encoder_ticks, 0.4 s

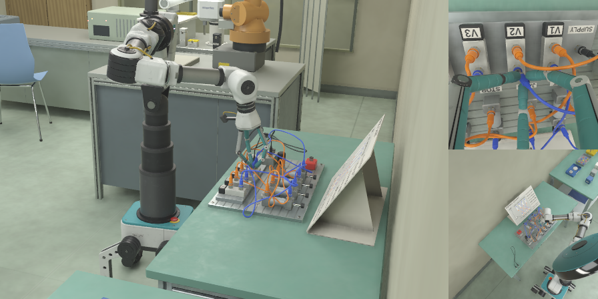R joints 61 86 -69 119 86 -71 -20, 476 -438 84, 13 15 -98, 61 77 20, 9, tips 0 -11 199, 10 5 199, -10 5 199. Torso joints 342. Base. Camera 683 -2142 787, -17 92 -36, 98 19 3
2747,3024,1258,3397,3026,1239,1825,9,0,-11,199,10,5,199,-10,5,199,342,0,0,2048

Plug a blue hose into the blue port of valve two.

2756,2994,1260,3390,3004,1175,1850,0,0,-8,198,3,2,197,-3,2,197,342,0,0,2048
